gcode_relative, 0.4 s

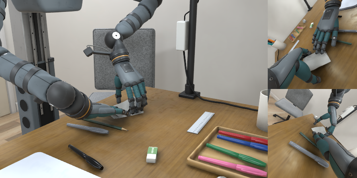R 379 -152 712, 5 21 -98, -8 97 21, 30, tips 55 104 74, 27 144 96, 4 154 102, -18 145 98, -40 123 85. L 359 -2 757, -4 2 -100, -91 41 4, 80, tips 15 1 124, 21 -94 125, 4 -94 125, -12 -95 121, -28 -96 107. Camera 869 -703 1085, -54 79 -30, 83 56 -2

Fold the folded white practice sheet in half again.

T1 G91 G1 X0.0 Y0.0 Z0.0 A0.0 B0.0 C0.0 S29.5
T2 G91 G1 X1.6 Y-1.2 Z3.4 A2.6 B6.1 C0.1 S80.4
